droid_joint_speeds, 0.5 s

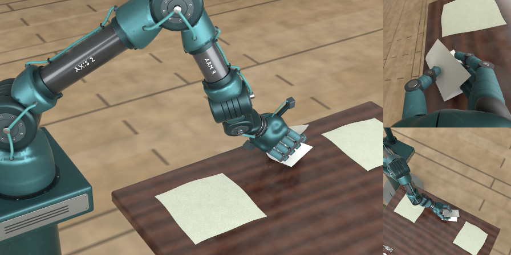R joints 29 49 113 -32 -26 69, 689 -177 791, 80 11 -59, -5 -97 -25, 28, tips 0 -24 144, 35 22 146, 12 22 147, -12 22 147, -35 22 146. Camera -293 -1259 1730, 45 72 -53, 85 -53 1

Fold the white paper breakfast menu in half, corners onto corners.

[-0.07, -0.04, -0.01, 0.19, 0.03, -0.09, 0.65, 0.000, -0.017, 0.000, 0.000, 0.012, 0.000, 0.000, 0.012, 0.000, 0.000, 0.012, 0.000, 0.000, 0.019, 0.000]
